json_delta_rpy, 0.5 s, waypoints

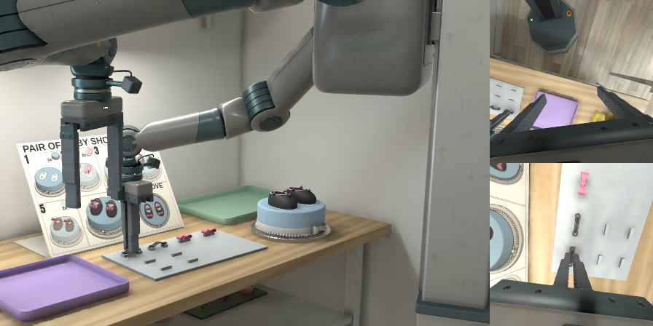R 650 -257 31, -2 1 -100, -89 45 2, 10. L 504 138 265, 0 0 -100, 0 100 0, 128. Base. Camera -131 1167 549, 32 -93 -19, -94 -33 2

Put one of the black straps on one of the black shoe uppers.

{"right": {"position": {"x": 0.3, "y": 0.4, "z": 26.0}, "rotation": {"roll": 0.4, "pitch": 0.5, "yaw": -0.1}, "grip": 0.06}, "left": {"position": {"x": 0.1, "y": -0.3, "z": 0.0}}, "base": {"forward": -0.1, "left": 0.0, "turn_left": 0.0}}
